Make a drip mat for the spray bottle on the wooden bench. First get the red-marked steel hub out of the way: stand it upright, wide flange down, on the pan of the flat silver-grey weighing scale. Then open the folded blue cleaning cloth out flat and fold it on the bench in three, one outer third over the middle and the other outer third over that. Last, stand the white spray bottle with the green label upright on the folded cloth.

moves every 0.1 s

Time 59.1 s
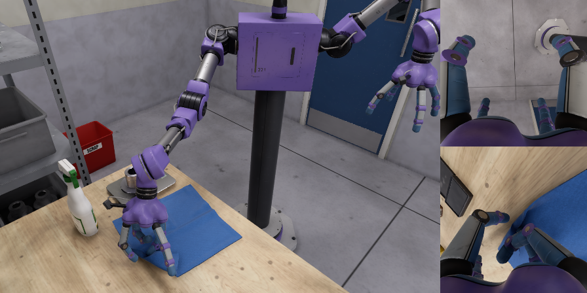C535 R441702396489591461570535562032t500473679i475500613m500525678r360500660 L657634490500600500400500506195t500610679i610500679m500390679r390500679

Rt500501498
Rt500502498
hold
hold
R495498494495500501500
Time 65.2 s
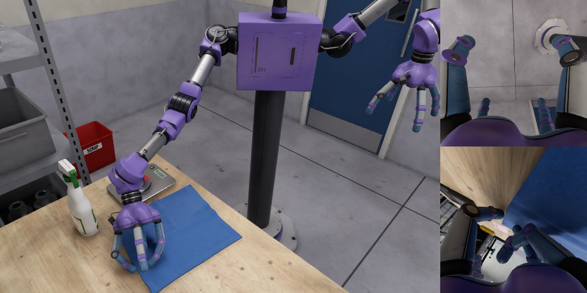C535 R445705388526571435595495532032t500459677i475500613m500511674r360500660 L657634490500600500400500506195t500610679i610500679m500390679r390500679

Rt500504504m500509503
Rt500504504m500509503
Rt500506503m500508503
Rt500505501
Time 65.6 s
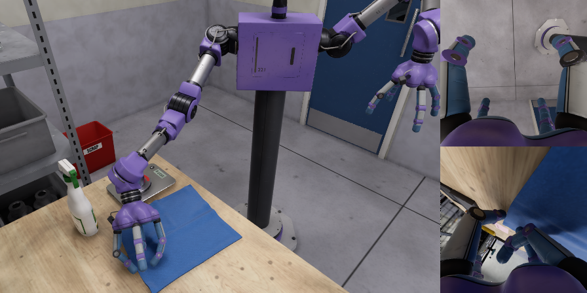C535 R444704389525571435595495531037t500465681i475500613m500522678r360500660 L657634490500600500400500506195t500610679i610500679m500390679r390500679

Rt500498502
R503504501t500489502
R505500501504499502500t500487501
R506496501506498505500t500489500
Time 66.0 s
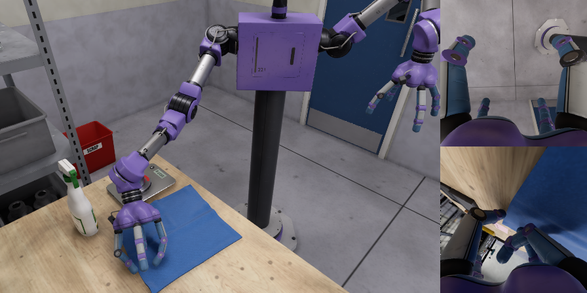C535 R445704389524573436595496532044t500460682i475500613m500524679r360500660 L657634490500600500400500506195t500610679i610500679m500390679r390500679

R505499500506498506500t500489499
R503503500505499505500t500499499
R502504500503499503500t500509497
Rt500514497
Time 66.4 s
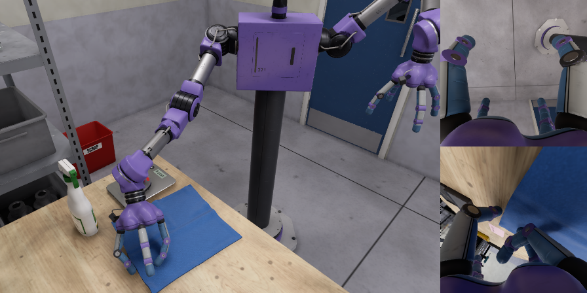C535 R446704389521579442594500534049t500455681i475500613m499524679r360500660 L657634490500600500400500506195t500610679i610500679m500390679r390500679

Rt500518495
Rt500510497
Rt500509500m501494500
Rt500510500
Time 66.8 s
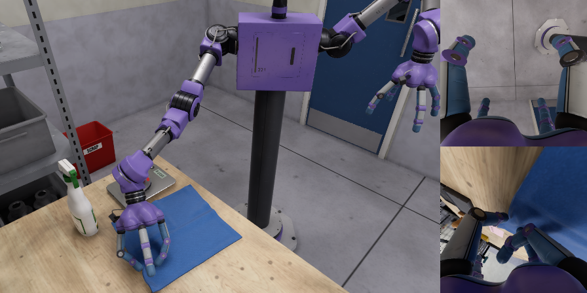C535 R447704389521579442594500534031t500472677i475500613m499523679r360500660 L657634490500600500400500506195t500610679i610500679m500390679r390500679

Rt500510500m501494499
R500501500t500507501m501492497
Rt500512497m501491497
Rt500515494m501492497
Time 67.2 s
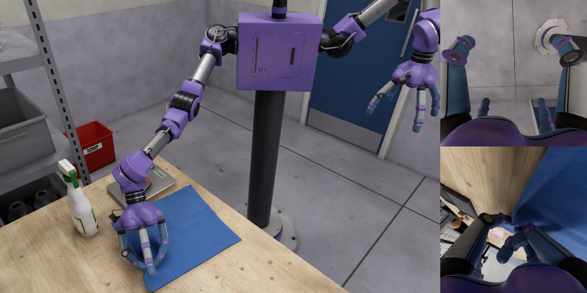C535 R447705389521579442594500534010t500484678i475500613m499514677r360500660 L657634490500600500400500506195t500610679i610500679m500390679r390500679

Rt500516493m501491496
Rt500514494m500491496
hold
Rt500510495
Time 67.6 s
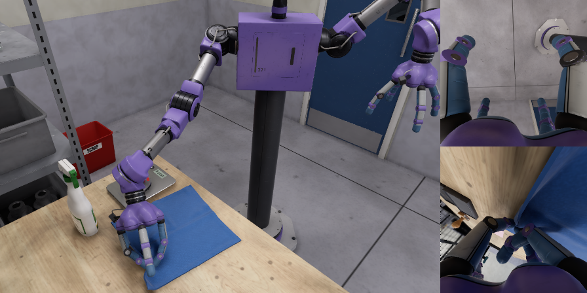C535 R446704389521579442594500534003t500493677i475500613m500515679r360500660 L657634490500600500400500506195t500610679i610500679m500390679r390500679

Rt500509495
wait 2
R503495501503500503500
R506488503506499506500
R510481504509497509500m500489494
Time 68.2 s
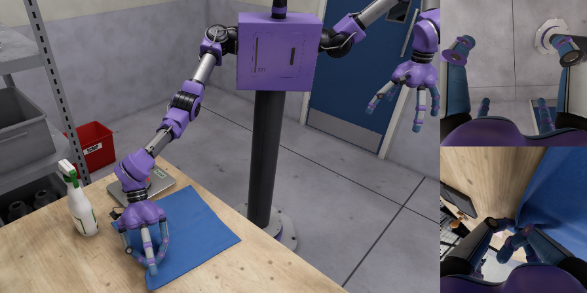C535 R448702390518582445594503535003t500493677i475500613m500515679r360500660 L657634490500600500400500506195t500610679i610500679m500390679r390500679

R511478506511496511500
R515477508511496513500
R518481511511497513500
R522484514512496513500
